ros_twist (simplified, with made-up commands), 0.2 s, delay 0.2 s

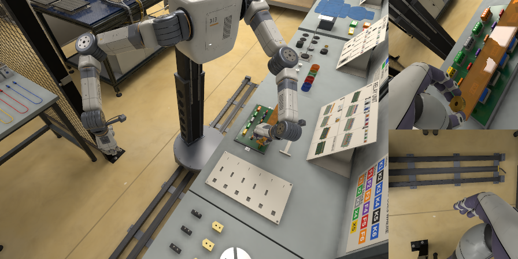R 62 -583 101, -66 24 -71, 67 -24 -71, 96, tips 15 -12 123, 21 106 124, 4 106 125, -13 107 122, -28 104 102. L 497 -17 86, 0 0 -100, 98 -18 0, 23, tips 15 -28 124, 24 -66 125, 7 -66 125, -10 -43 56, -22 -41 51. Base. Camera 786 -628 910, -51 37 -78, 60 80 -2

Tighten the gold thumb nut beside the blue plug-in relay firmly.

right_twist: {linear: {x: 0.000, y: 0.000, z: 0.000}, angular: {x: 0.00, y: 0.00, z: 0.00}}
right_gripper: {position: 0.096}
right_thumb: {thumb_x: 0.000, thumb_y: 0.000, thumb_z: 0.000}
right_index: {index_x: 0.000, index_y: 0.000, index_z: 0.000}
right_middle: {middle_x: 0.000, middle_y: 0.000, middle_z: 0.000}
right_ring: {ring_x: 0.000, ring_y: 0.000, ring_z: 0.000}
right_little: {little_x: 0.000, little_y: 0.000, little_z: 0.000}
left_twist: {linear: {x: -0.002, y: -0.002, z: -0.004}, angular: {x: 0.00, y: -0.02, z: 2.22}}
left_gripper: {position: 0.036}
left_thumb: {thumb_x: -0.002, thumb_y: -0.006, thumb_z: 0.000}
left_index: {index_x: 0.000, index_y: 0.010, index_z: -0.001}
left_middle: {middle_x: 0.000, middle_y: 0.000, middle_z: 0.000}
left_ring: {ring_x: 0.001, ring_y: 0.001, ring_z: 0.018}
left_little: {little_x: 0.003, little_y: 0.010, little_z: 0.016}
cmd_vel: {linear: {x: 0.000, y: 0.000}, angular: {z: 0.00}}
